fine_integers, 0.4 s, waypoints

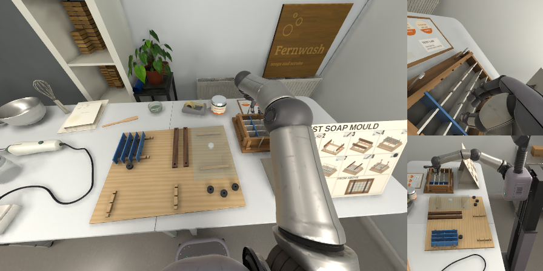R 623 -320 137, -2 -5 -100, -4 -100 5, 18, tips 12 24 105, 19 54 105, 5 55 105, -8 34 55. Base. Head -6 49. Camera 129 -12 563, 66 -6 -75, -10 -100 0
62252,-31995,13672,30922,-623,-337,1839,1245,2357,10459,1949,5444,10512,505,5469,10550,-825,3415,5526,0,0,0,-983,8500

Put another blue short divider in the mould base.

62228,-31835,13748,30902,-625,-333,1817,1250,2332,10459,1948,5398,10514,503,5471,10554,-823,3405,5487,-217,4714,-2,-983,8492
